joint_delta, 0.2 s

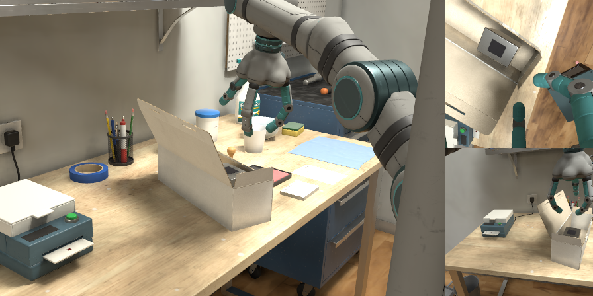R joints -16 46 -2 36 2 91 170, 742 150 261, 13 7 -99, -89 -44 -15, 116, tips 0 -131 165, 31 18 179, -32 18 179. Camera -437 436 598, 93 -17 -31, -16 -99 4

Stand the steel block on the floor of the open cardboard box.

done
